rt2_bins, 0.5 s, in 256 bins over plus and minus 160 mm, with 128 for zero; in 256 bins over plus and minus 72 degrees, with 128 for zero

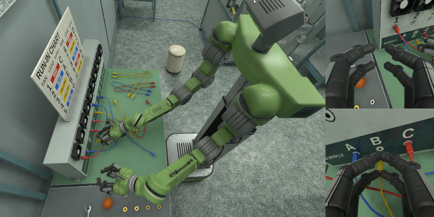R 696 114 71, 82 13 -55, -1 -97 -25, 0, tips 18 -3 146, 18 6 147, -18 8 146, -18 -8 146. L 619 348 217, 78 -28 -56, -34 -94 0, 15, tips 18 16 146, 18 -16 147, -18 -16 147, -18 16 146. Base. Camera 473 497 941, -13 -55 -82, -99 7 11

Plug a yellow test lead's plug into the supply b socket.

0 136 127 128 129 125 128 255 128 132 124 128 124 122 128 123 122 128 132 122 128 128 128 128 128 128 224 128 128 128 128 128 128 128 128 128 128 128 128 128 128 128
